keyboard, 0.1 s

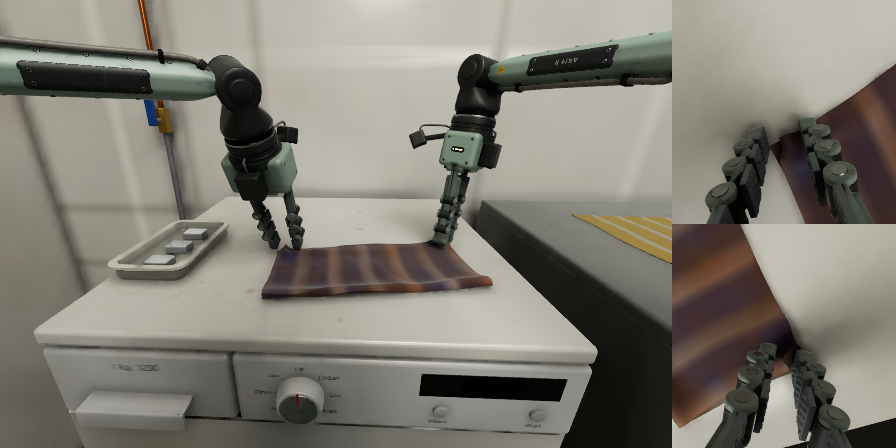R 187 193 476, -14 99 -7, 61 14 78, 16. L -85 195 457, 11 91 39, 98 -4 -19, 28. Camera 223, 0 35 94, 100 0 0

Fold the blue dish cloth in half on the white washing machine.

R> f3 i1 l3 L> a1 r1
